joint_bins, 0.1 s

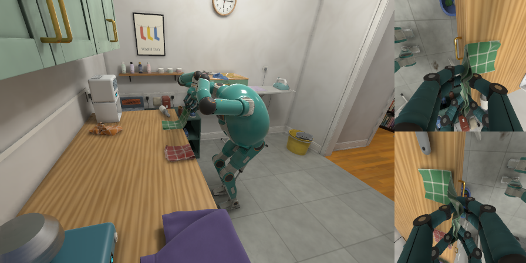R joints 119 53 -51 130 94 -100 -85, 396 -39 1003, 31 15 -94, -94 -12 -33, 0, tips 0 -14 145, 12 0 146, -12 0 146. L joints 118 53 -51 130 -86 101 95, 395 43 1004, 32 -14 -94, 94 -12 33, 0, tips 0 14 145, 12 0 145, -12 -1 146. Torso joints 374. Base. Camera 673 1208 1433, -24 -86 -44, -97 25 3

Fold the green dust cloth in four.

127 128 128 120 129 128 120 0 128 128 128 128 128 128 128 128 128 129 129 125 119 131 126 120 0 128 128 128 128 128 128 128 128 128 128 128 128 128
